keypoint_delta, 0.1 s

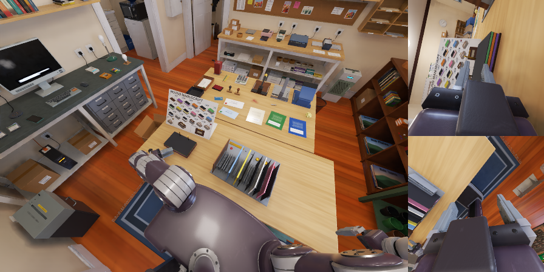R 522 607 -37, 1 100 0, 39 0 -92, 94. L -236 857 495, 88 9 47, -3 99 -13, 30. Base. Head 33 54. Camera 914, 0 81 59, 100 0 0

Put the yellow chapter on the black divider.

R500500500500500501500500501 L509473505506488493497490500 B500500500
